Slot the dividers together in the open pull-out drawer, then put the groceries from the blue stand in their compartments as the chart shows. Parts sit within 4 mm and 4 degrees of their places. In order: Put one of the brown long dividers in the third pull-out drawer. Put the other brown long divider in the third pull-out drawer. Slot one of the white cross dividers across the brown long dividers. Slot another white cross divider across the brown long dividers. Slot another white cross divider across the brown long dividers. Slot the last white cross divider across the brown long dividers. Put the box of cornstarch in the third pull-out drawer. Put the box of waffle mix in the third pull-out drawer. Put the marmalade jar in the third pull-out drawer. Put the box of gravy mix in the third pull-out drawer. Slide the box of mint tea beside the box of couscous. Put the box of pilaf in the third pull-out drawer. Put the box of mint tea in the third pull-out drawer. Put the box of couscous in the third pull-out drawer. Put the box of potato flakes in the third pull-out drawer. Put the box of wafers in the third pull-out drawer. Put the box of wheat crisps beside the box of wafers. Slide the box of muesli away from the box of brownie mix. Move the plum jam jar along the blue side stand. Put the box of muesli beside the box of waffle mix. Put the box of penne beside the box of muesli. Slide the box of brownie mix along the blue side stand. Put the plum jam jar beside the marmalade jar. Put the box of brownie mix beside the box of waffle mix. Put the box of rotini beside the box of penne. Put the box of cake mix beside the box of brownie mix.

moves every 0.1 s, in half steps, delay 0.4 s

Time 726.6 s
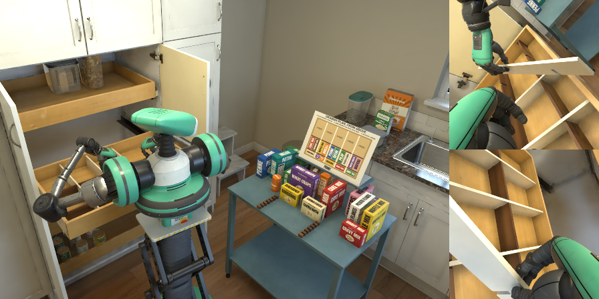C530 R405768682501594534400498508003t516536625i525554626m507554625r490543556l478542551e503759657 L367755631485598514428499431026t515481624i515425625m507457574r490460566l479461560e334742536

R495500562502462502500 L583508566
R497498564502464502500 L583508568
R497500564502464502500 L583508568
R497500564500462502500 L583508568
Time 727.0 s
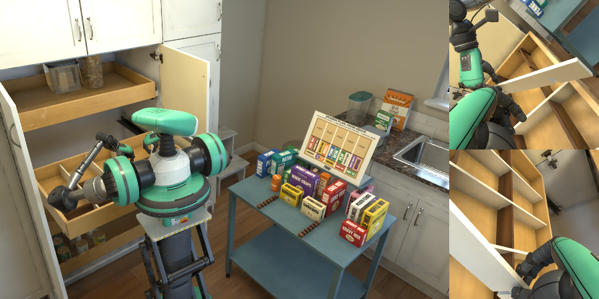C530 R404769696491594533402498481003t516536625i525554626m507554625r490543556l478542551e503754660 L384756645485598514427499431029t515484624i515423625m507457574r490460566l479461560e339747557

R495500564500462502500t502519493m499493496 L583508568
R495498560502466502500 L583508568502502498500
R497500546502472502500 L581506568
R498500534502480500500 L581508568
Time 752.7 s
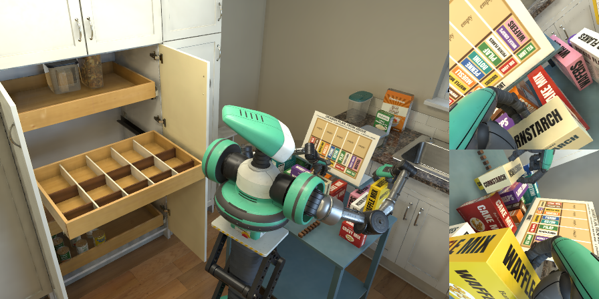C530 R704754617538587533433500574047t516516624i523578625m506578625r490543556l478542551e654739526 L634769651501600500426501433045t515483624i524423625m507423625r490458556l478458551e532740650

R392488473500492502500 L393500540498492502500
R393488471500492502500e494500451 L395498540498492502500e396494512
R393490471500490502500e493496455 L392498542500492502500e393488506
R394490474498490500500t502543485i498476495 L392498542500494500500e392484497
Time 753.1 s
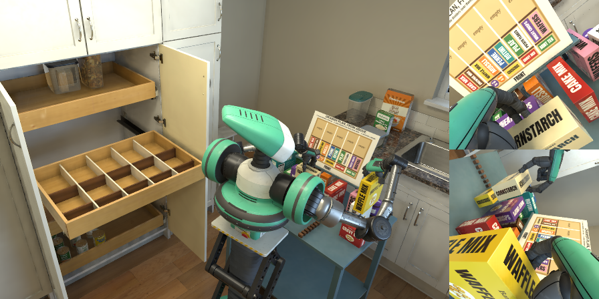C530 R685746613536586535429501571047t516516624i523578625m506578625r490543556l478542551e654741516 L617762658501600501429501430045t515483624i524423625m507423625r490458556l478458551e517739656

R400488476500492500500 L395498540500494500500e394480490
R418492478500494500500 L395500540498492502500e395470486
R439494485500494502500 L401498539500492502500
R469496490 L420496531
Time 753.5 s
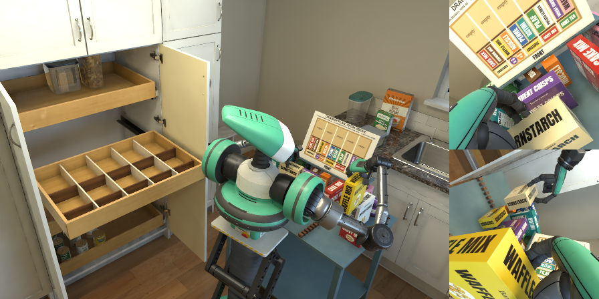C530 R663744608534586537425500566047t516516624i523578625m506577625r490543556l478542551e652741506 L596762667500600500433501426045t515483624i524423625m507423625r490458556l478458551e496738658

R490496497 L443496522500496500500
L468498512
hold
hold
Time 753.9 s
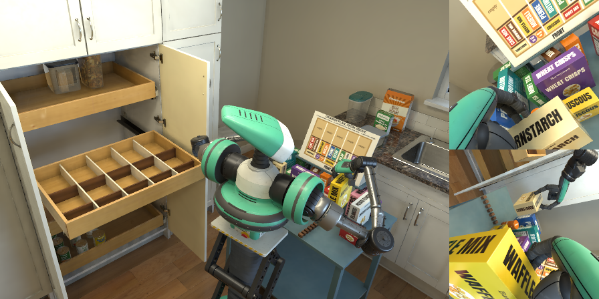C530 R646743604532586539422501563047t516516624i523578625m506577625r490543556l478542551e651741501 L574762676500600500437500423045t515483624i524423625m507423625r490458556l478458551e475733656

hold
hold
B500501504
B500502510
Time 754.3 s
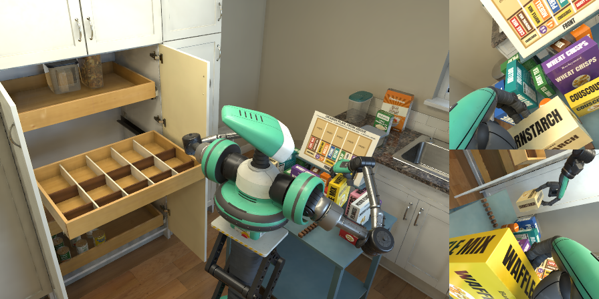C530 R645743604531587539422500562047t516516624i523578625m506577625r490543556l478542551e650741501 L567762679501600500438500422045t515483624i524423625m507423625r490458556l478458551e466729653

B500504518
R496496500 B499505525
Rt501543485 B499507533
B499508541
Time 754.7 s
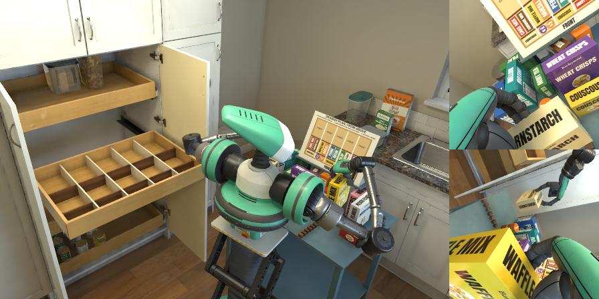C530 R645743604531587539421500562047t515516624i523578625m506577625r490543556l478542551e651741502 L566762679500600500438500421045t515483624i524423625m507423625r490458556l478458551e466729653

B499510548
B498511554
B498513560
B498514566
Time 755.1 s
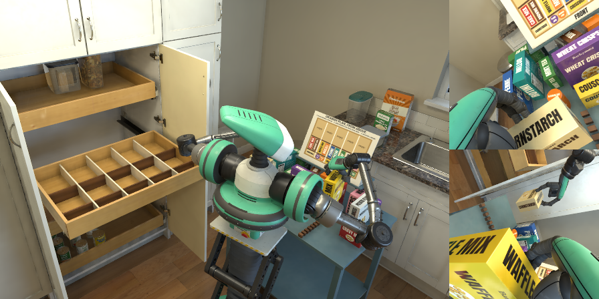C530 R639743612528587541417500556047t515516624i523577625m506577625r490543556l478542551e652741510 L556762681500600500444500417045t515483624i524423625m507423625r490458556l478458551e458729649

B498515571
B498516576
B498517580
B497517583
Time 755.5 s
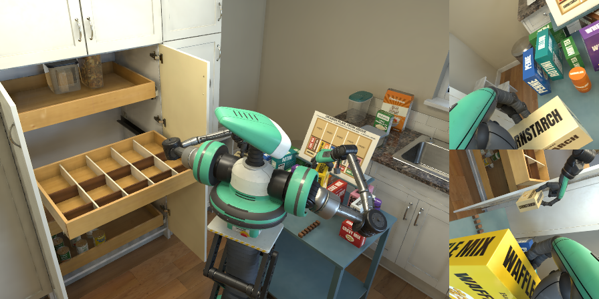C530 R625743629522587545410500543047t514516624i523577625m506578625r490543556l478542551e653741530 L533762684500600500457500410045t515483624i524423625m507423625r490458556l478458551e440729637

L498496498 B497518585
B497519587
Rt504543485 B497519589
B496518589
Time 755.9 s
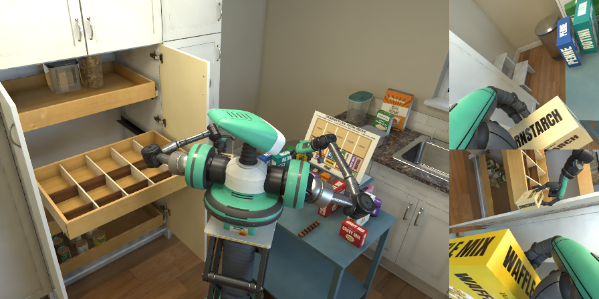C530 R602743648512587548403500523047t514516624i523577625m506578625r490543556l478542551e650741557 L499762683500600500477500403045t515483624i524423625m507423625r490458556l478458551e419729618

B497518589
B497519588
B497518587
B497518584
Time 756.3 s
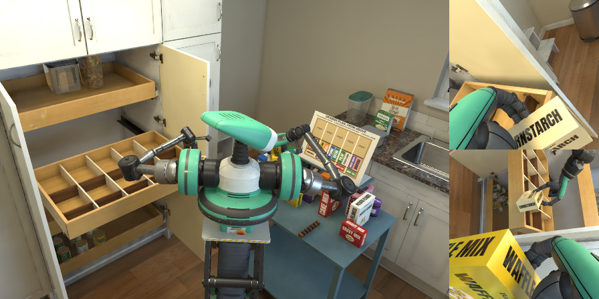C530 R569743663499587550400500499047t514516624i523577625m506578625r490543556l478542551e639741587 L462762672500600500501500400045t515483624i524423625m507423625r490458556l478458551e400729589

B498517582
B498517578
B497515574
B497514569
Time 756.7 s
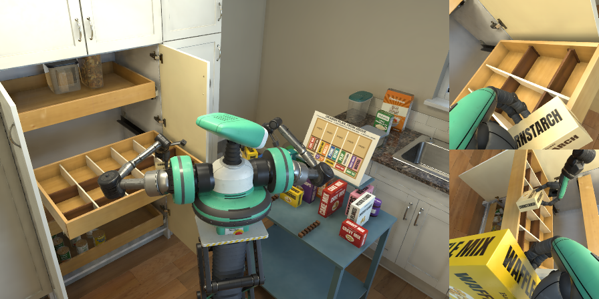C530 R534743670487587548403500474047t514516624i523577625m506578625r490543556l478542551e620741614 L428762652500600500526500403045t515483624i524423625m507423625r490458556l478458551e389729556

B498513564
B499512558
B499511551
B499510544
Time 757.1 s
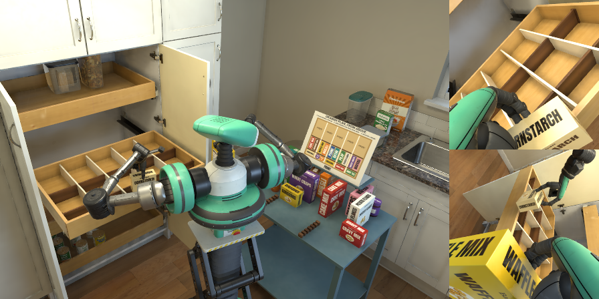C530 R502743669477587544412500453047t514516624i523577625m506578625r490543556l478542551e598741633 L402762627500600500547500412045t515483624i524423625m507423625r490458556l478458551e386729525

B499508538
B499506531
Rt505543485 B499505523
B500503514
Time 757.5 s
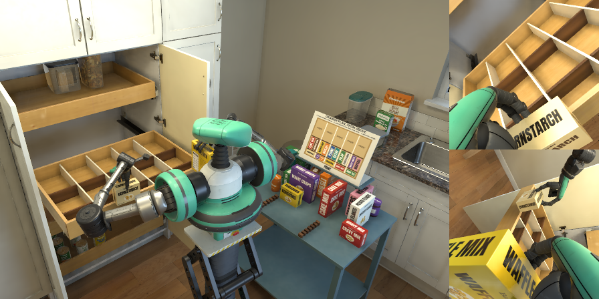C530 R476743663469587539422500437047t514516624i523577625m506578625r490543556l478542551e576741646 L386762603500600500563500422045t515483624i524423625m507423625r490458556l478458551e389729498

B500501507
hold
hold
hold
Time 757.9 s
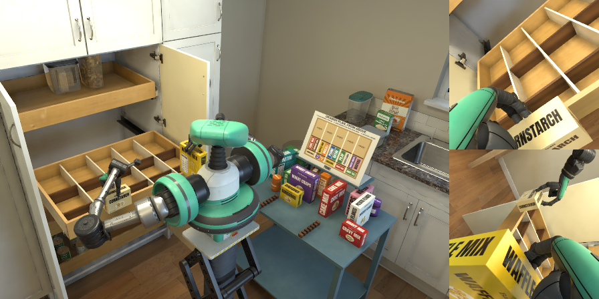C530 R466743658466587536427500432047t514516624i523577625m506577625r490543556l478542551e568741649 L380762592500600500568500427045t515483624i524423625m507423625r490458556l478458551e391729489

hold
L474498497
L444498497
L416500496500502500500
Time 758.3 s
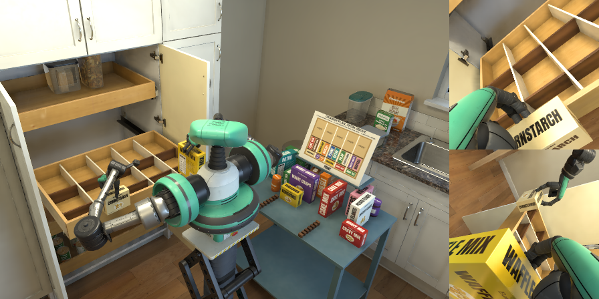C530 R464743658466587536428500431047t516516624i523577626m506577625r490543556l478542551e567741649 L380762591500600500569500428045t515483624i524423625m507423625r490458556l478458551e391729488

L404500497
L396500496502502500500
L396500496502502500500
L398500494
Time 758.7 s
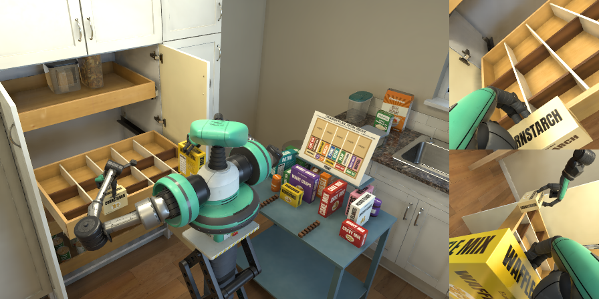C530 R465743658466587536428500431047t516516624i523577626m506577625r490543556l478542551e567741649 L375762591500600500569500428045t516483624i524424625m507423625r490458556l478458551e391729488

L404498495
L420498497502502502500
L444500497
L470498498
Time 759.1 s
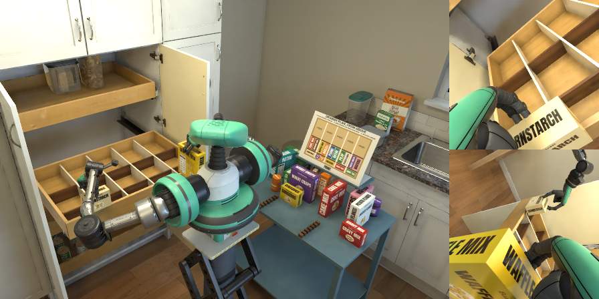C530 R464743658466587536428500431047t516516624i523577626m506577625r490543556l478542551e567741649 L354763590501600500568500426045t516483624i524423625m507423625r490458556l478458551e391730490

Rt502543485m499478493
hold
hold
hold
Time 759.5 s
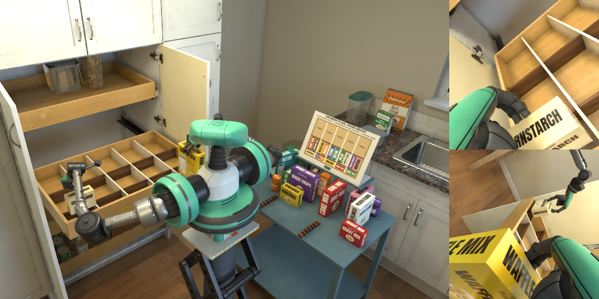C530 R464743658466587536428500431047t516516624i523577626m506577625r490543556l478542551e567741649 L337763590501600501567500426045t516483624i524424625m507423625r490458556l478458551e389731496

hold
L500524500500500498500
L498550500
L500572500
